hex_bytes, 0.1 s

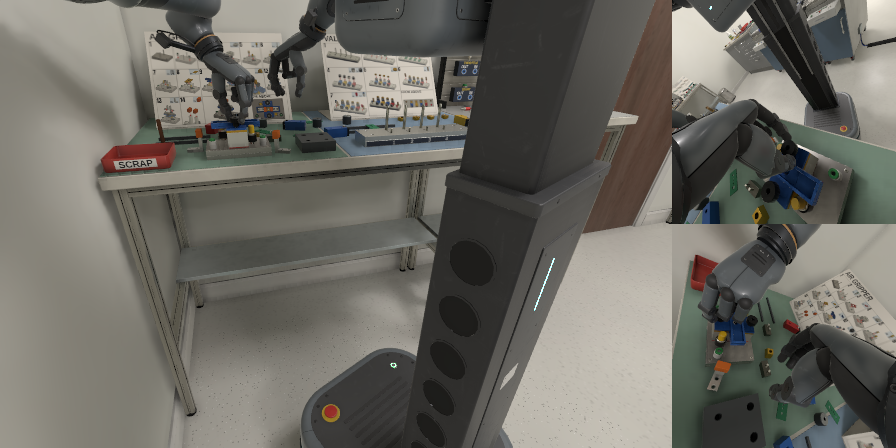R -118 117 915, 0 100 -1, -92 0 39, 36, tips 17 20 124, 26 73 125, 6 73 125, -13 40 66. L -230 160 811, 0 100 -1, -94 0 34, 10, tips 15 -29 124, 25 -66 125, 6 -45 64, -13 -42 57. Base. Camera 1104, 0 48 88, 100 -1 0

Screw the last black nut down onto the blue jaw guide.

8008008008008008009E480080080080080080080080080080080080080780980C7FE7FD551E147FC8168058008008008008008008008008008008007FD
